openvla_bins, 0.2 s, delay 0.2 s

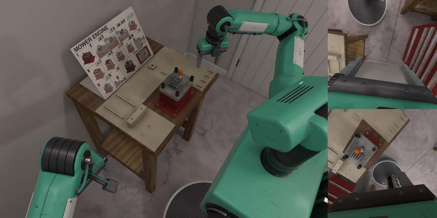R 183 -193 959, -4 55 83, 96 -20 18, 70. L -200 209 622, -4 55 83, -57 67 -47, 110. Base. Camera 971, 4 -55 -83

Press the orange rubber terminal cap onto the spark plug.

done
